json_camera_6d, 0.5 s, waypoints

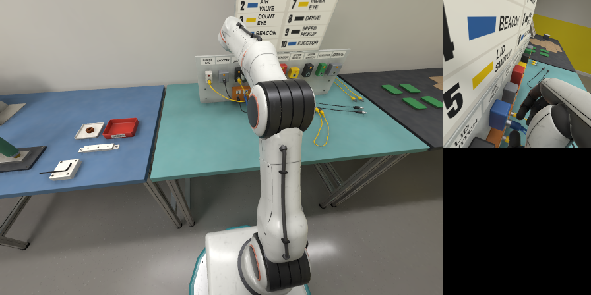R 163 -330 817, -3 34 94, 100 -6 5, 12, tips 24 42 155, 25 90 156, 9 62 105, -14 57 94, -30 56 84. Base. Head -8 49. Camera 1386, 0 -66 -75
{"arm": {"position": [0.163, -0.330, 0.817], "rotation": [-0.079, -0.939, 0.334, 0.996, -0.065, 0.053], "gripper": 0.012, "thumb": [0.024, 0.042, 0.155], "index": [0.025, 0.090, 0.156], "middle": [0.009, 0.062, 0.105], "ring": [-0.014, 0.057, 0.094], "little": [-0.030, 0.056, 0.084]}, "base": [0.000, 0.000, 0.000], "head": [-0.135, 0.849]}

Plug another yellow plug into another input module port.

{"arm": {"position": [0.185, -0.334, 0.780], "rotation": [-0.071, -0.942, 0.327, 0.997, -0.059, 0.046], "gripper": 0.012, "thumb": [0.025, 0.042, 0.154], "index": [0.025, 0.090, 0.156], "middle": [0.009, 0.062, 0.105], "ring": [-0.014, 0.057, 0.094], "little": [-0.030, 0.055, 0.085]}, "base": [0.000, 0.000, 0.000], "head": [-0.133, 0.849]}
